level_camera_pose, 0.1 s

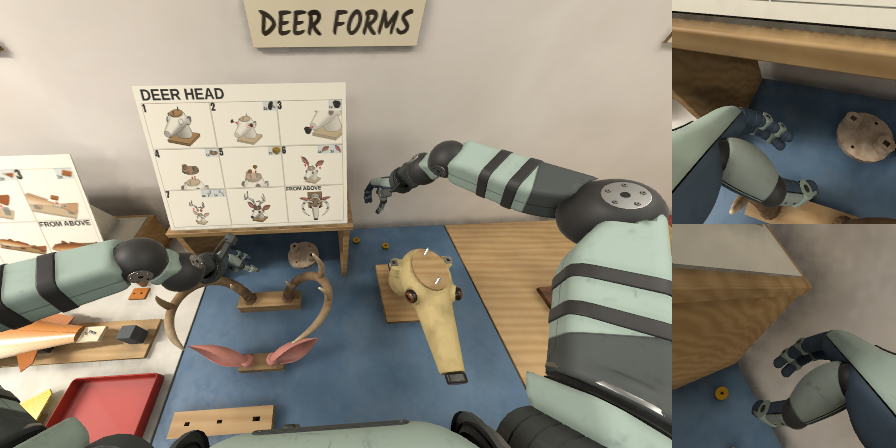R 112 463 488, -15 98 -9, -44 1 90, 38, tips 13 14 105, 19 65 106, 5 65 106, -8 34 56. L -230 521 319, 61 76 22, 66 -33 -68, 46, tips 13 -10 105, 20 -68 105, 6 -69 105, -8 -34 56. Base. Head -3 48. Camera 684, 0 75 66, 100 0 0
R528616372485598491456501590038t500500500i500500500m500500500r500500500 L443630330561576522566467432046t500500500i500500500m500500500r500500500 B500500500 E500500

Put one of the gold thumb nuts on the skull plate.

R527620373484598492456501590038r500500501 L442633333555579526566477429046r500501499
